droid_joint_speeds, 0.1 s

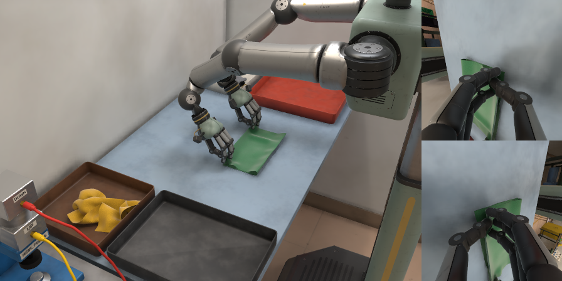R joints 88 0 -142 55 -69 58 -40, 473 -128 36, -62 2 -79, -79 2 62, 0, tips 0 -9 145, 23 -1 145, 0 9 147, -23 -2 145. L joints 85 -6 -144 46 -75 61 -48, 479 111 34, -61 2 -79, 79 -2 -61, 0, tips 0 6 145, 23 6 144, 0 -11 148, -23 1 145. Torso joints 780. Base. Camera -25 1227 933, 37 -74 -56, -89 -45 0

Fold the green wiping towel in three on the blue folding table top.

[-0.04, 0.40, 0.78, 0.34, -0.46, -0.83, -0.06, 1.00, 0.000, 0.000, 0.000, 0.000, 0.000, 0.000, 0.000, 0.000, 0.000, 0.000, 0.000, 0.000, 0.12, 0.47, 0.78, 0.64, -0.07, -0.89, 0.33, 1.00, 0.000, 0.000, 0.000, 0.000, 0.000, 0.000, 0.000, 0.000, 0.000, 0.000, 0.000, 0.000, 0.019, 0.000, 0.000, 0.00]
